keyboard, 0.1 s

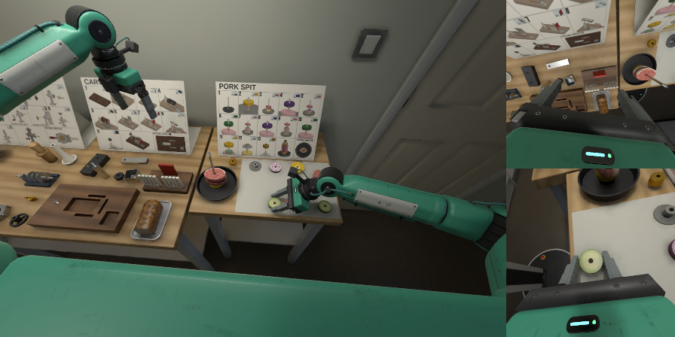R 78 600 316, -70 71 5, 7 0 100, 45. L -358 340 500, 0 100 0, 91 0 -40, 110. Base. Head 5 52. Camera 623, 0 79 62, 100 0 0

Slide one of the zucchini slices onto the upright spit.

R> a2 r12 x6
